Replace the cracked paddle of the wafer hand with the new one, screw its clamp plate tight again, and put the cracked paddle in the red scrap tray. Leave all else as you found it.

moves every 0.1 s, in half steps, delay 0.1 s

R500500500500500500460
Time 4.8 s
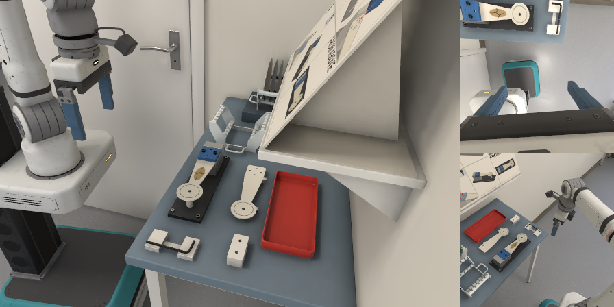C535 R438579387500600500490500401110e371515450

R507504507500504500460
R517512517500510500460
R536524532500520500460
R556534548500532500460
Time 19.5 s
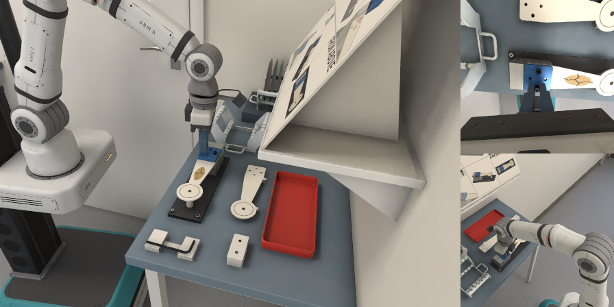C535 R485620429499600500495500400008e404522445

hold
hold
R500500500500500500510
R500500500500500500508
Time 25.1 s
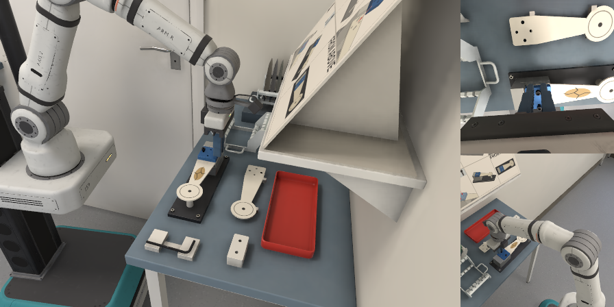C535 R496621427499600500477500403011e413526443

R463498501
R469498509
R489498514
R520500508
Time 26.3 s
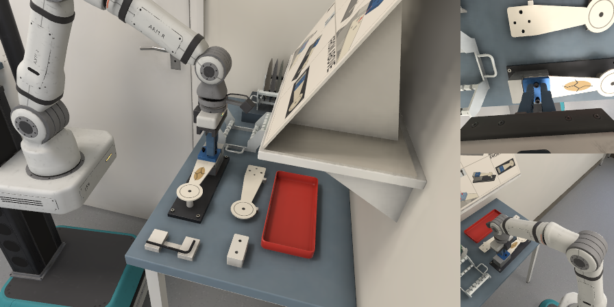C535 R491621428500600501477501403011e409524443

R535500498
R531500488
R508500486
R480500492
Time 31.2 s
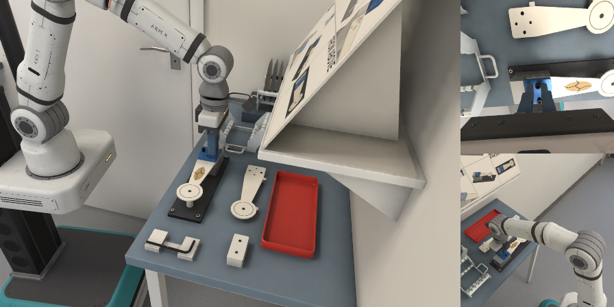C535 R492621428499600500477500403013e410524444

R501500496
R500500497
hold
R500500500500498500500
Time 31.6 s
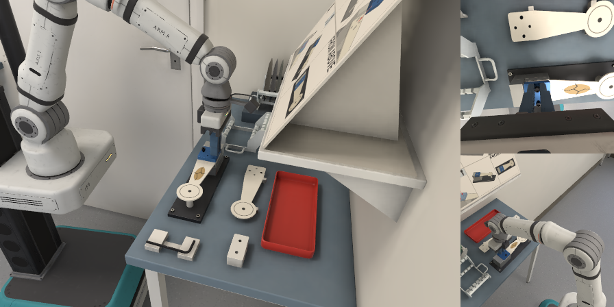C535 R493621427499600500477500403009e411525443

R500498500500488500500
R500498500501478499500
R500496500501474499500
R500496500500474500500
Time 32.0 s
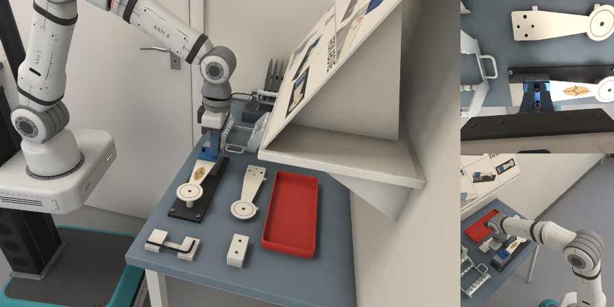C535 R493621427499600500484500401009e411525443

R500498500500482500500
hold
hold
hold
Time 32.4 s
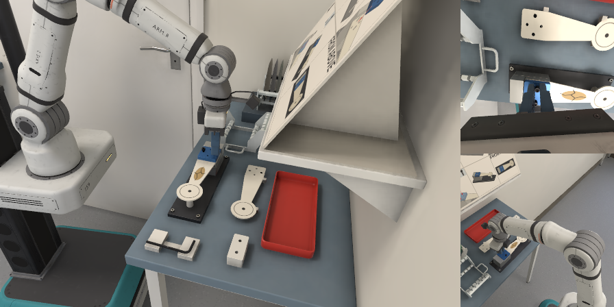C535 R493621427500600500497500400009e411525443

R500498500500500500510
R500498500500500500507
hold
hold
R500500500500502500500
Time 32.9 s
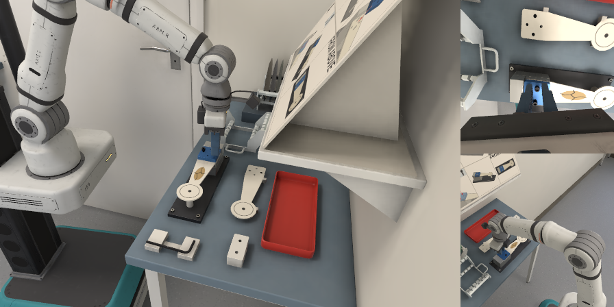C535 R493620427500600500497500400016e411525443

R500496500500514500500
R500490500500530500540
R497486500499556501540
R494488500499578501540
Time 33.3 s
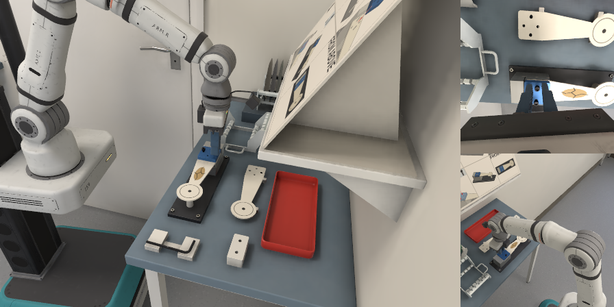C535 R493620427500600500487500401018e411525443

R493492502500594500535
R492496503500602500500
R492496503500608500500
R492498503499608501500
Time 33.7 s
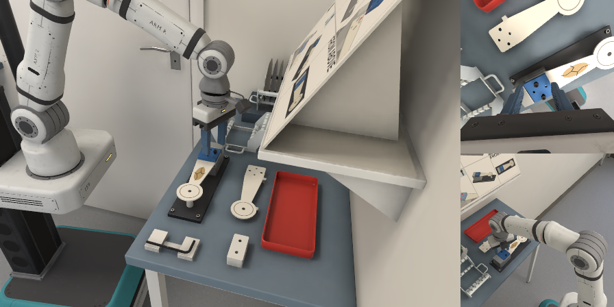C535 R492618427499600500433500426054e409524444

R490498502499608501500
R490500502499604501500
R490504502499590499500
R493508502499568499500
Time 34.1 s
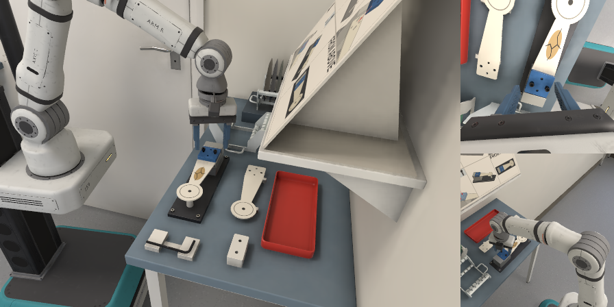C535 R490618428499600500400499491062e408523444

R496516502500540500500
R499526501
R500528500
R500522500500498500494
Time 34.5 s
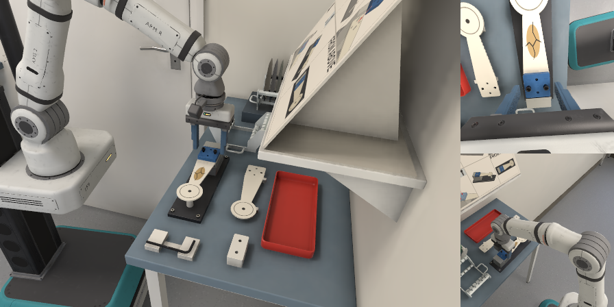C535 R489621428499600500403499524062e408523444

R500512500
hold
R500500500500500500494
hold
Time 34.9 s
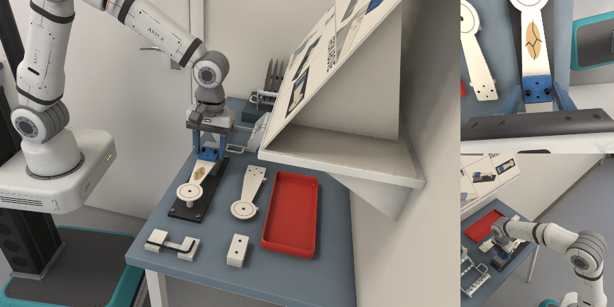C535 R490624428499600500403499523056e409524444

R500500500500500500494
hold
hold
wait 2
R500486500
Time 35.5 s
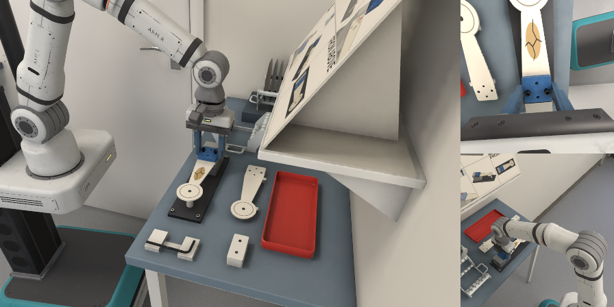C535 R489624428499600500403499523049e409524444

R500472497
R503464491
R505468480
R509480456
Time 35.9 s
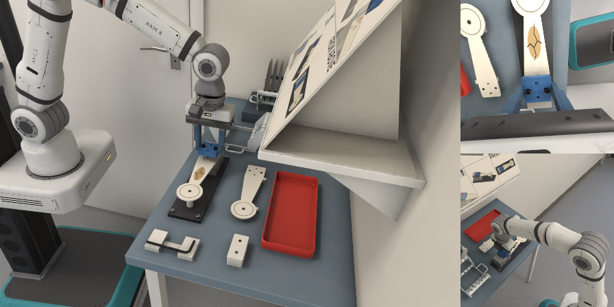C535 R490619427499600500403499523049e408523444

R514492430
R520500403
R524502388
R525506383
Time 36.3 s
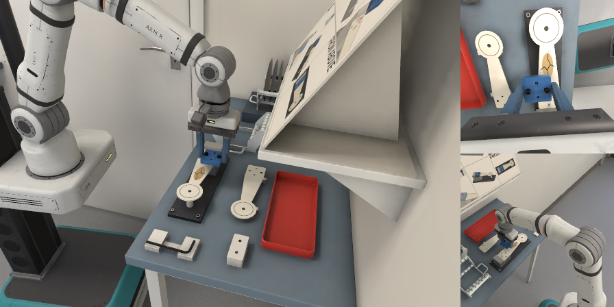C535 R493617412499600501403499523049e411525439

R523514389
R520528403
R518540417
R517548427
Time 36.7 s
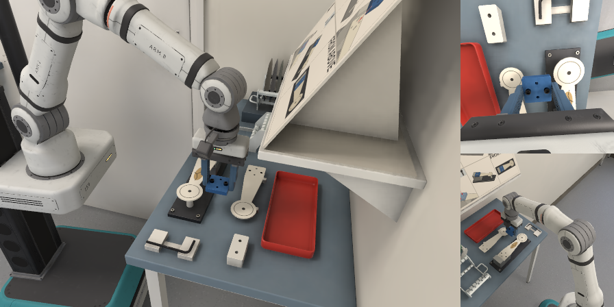C535 R498621391499600501403499523049e419531429

R514550433
R510546446
R506538464
R502530483
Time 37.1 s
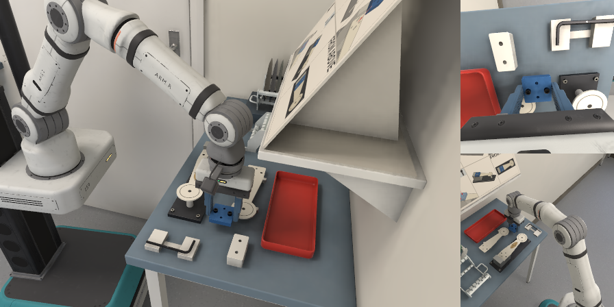C535 R500631379499600501403499523049e425538420

R501526493
R501524499
R500522500500500500512
R499514501
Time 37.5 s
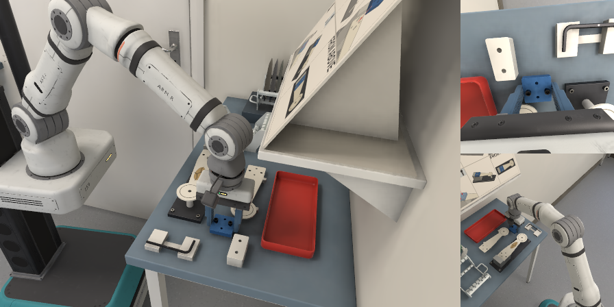C535 R501636377499600500403499523049e427541418

R499506501
hold
hold
hold
R500486500
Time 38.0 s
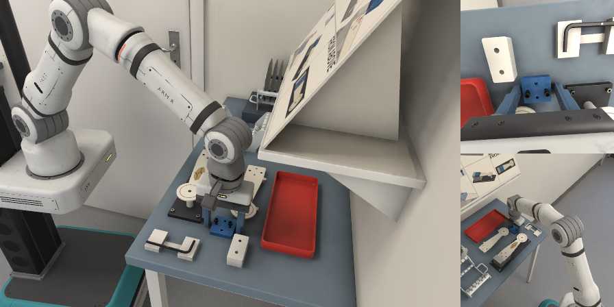C535 R501637377499600500403499523061e428541418

R501470501
R499452510
R496446521
R490446548
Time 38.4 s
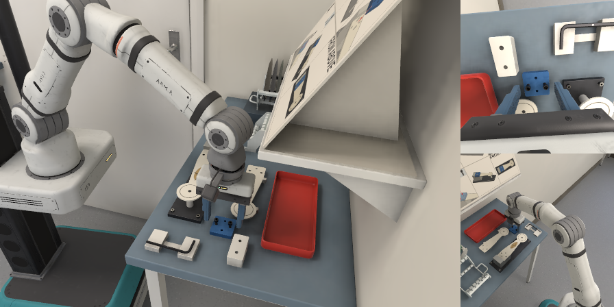C535 R501631378499600500403499523061e426540419

R482452574500500500494
R470458596
R459466602
R449482595
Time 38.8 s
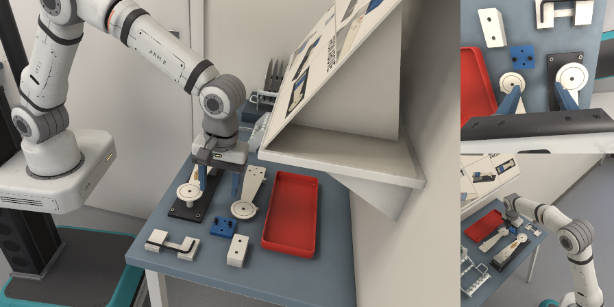C535 R496622394499600500403499523056e419532428

R444498582
R452504559
R468502539
R485500519
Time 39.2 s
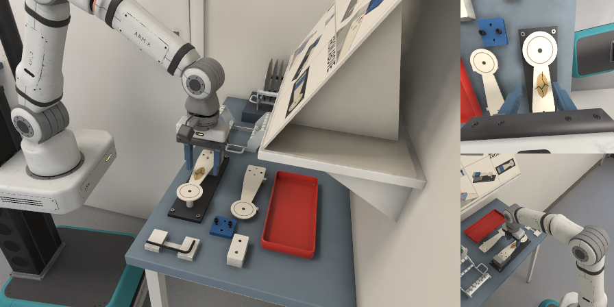C535 R486621408499600500403499523055e409525437

hold
R500500500500500500500
hold
R500500500
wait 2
R500508500
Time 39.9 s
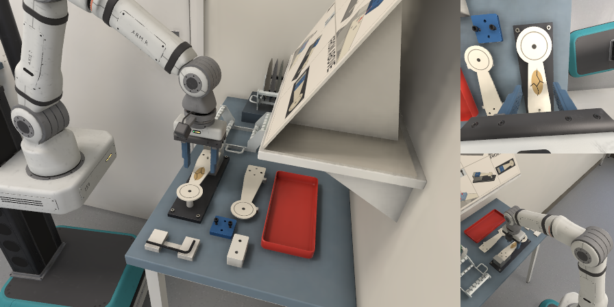C535 R485621410499600500403499523055e407524438

R499516501
R499522501
R499520501
R500514500
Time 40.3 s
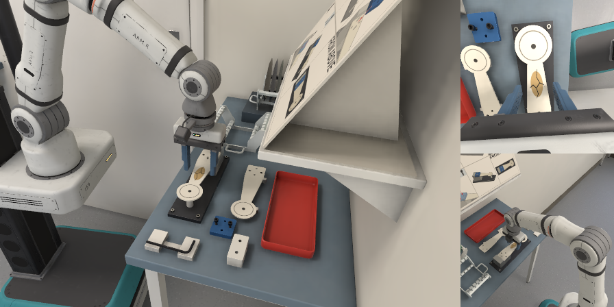C535 R485624410499600500403499523055e408524438

hold
hold
R500500500500500500493
hold
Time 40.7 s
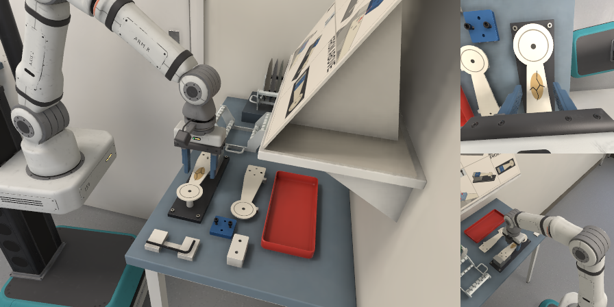C535 R485626410499600500403499523055e408524437

hold
R500498500500500500493
hold
R500500500501500499493
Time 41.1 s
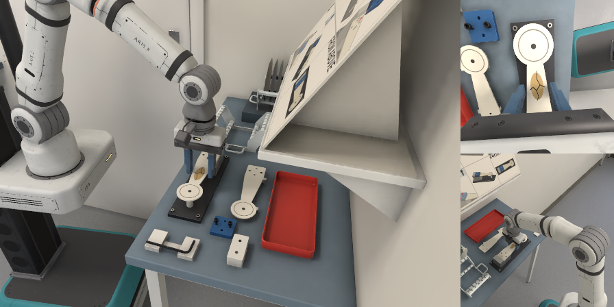C535 R485626410499600500403499523044e409524437

hold
hold
hold
R500500500499500501493
hold
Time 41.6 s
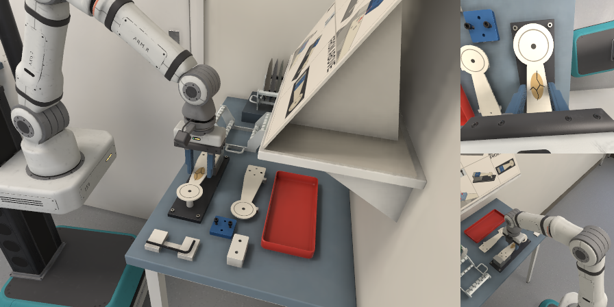C535 R485626410500600501403500523039e408524437

hold
hold
R500486500
R501472499500500497500
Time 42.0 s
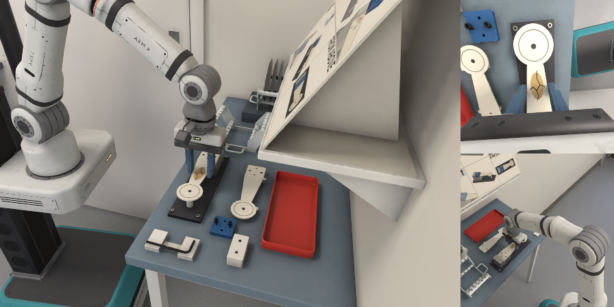C535 R485625410499600500403499523039e409524437

R514468494498500493500
R531478488497502489500
R562494476495502482500
R585506465494500475500
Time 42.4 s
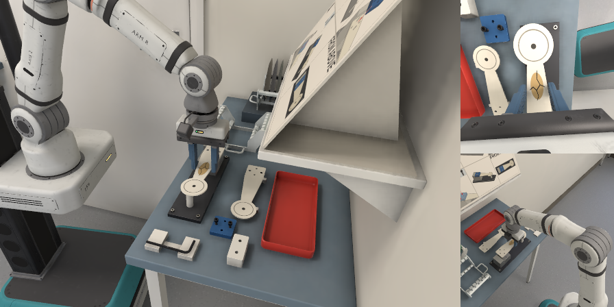C535 R488621409503600499403503523039e407524438

R612514455492500465500
R626516451489500459500
R626516451489500462500
R619514456491500469500
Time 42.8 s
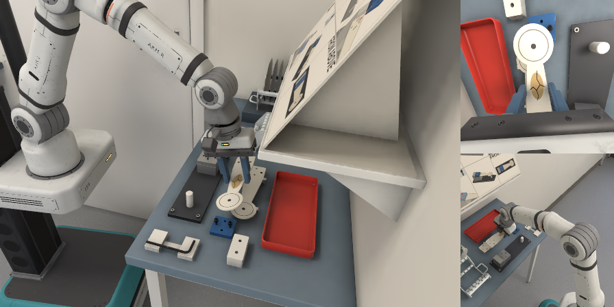C535 R512623400527596493407528523039e415528434

R607514463495500479500
R594514471498500487500
R572512480
R551508487
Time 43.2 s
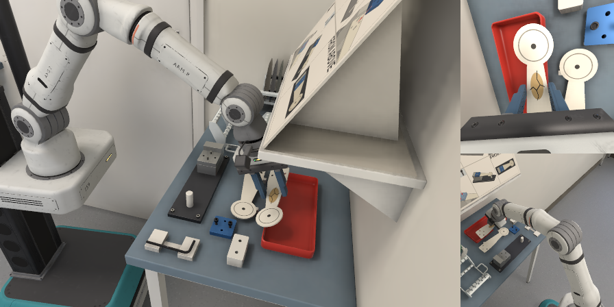C535 R530626394538592491411539522039e428537429

R525502494
R508500497499500499500
hold
R500500500
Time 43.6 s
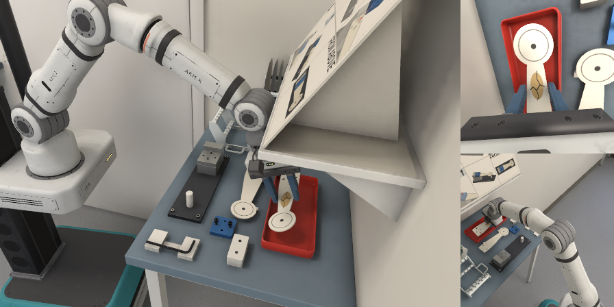C535 R537627392539592491411540522039e433541427

hold
R504502498
R513508498
R521516495
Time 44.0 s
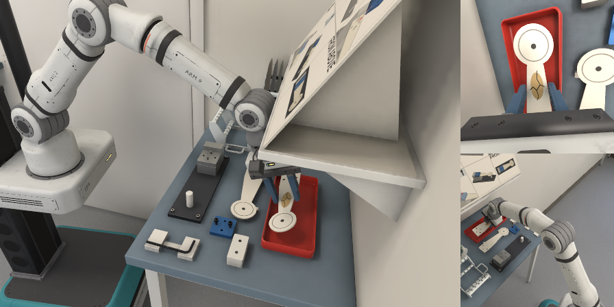C535 R537627392539591491411540521039e433542427

R527524492
R521526495
R513524498
R503516500500500500510
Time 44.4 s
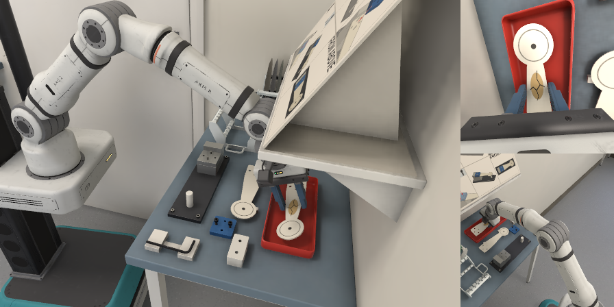C535 R542632391539592491411540521039e437546426

R500506500500500500509
R499502499
R500506500
hold
hold
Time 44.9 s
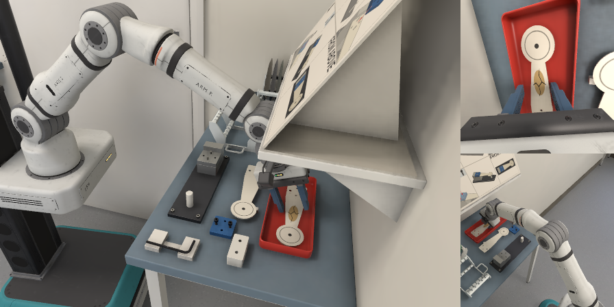C535 R542633391539592491411540521048e438547426

R499494501
R493480502
R476468505
R455464510
R435474519502500504500
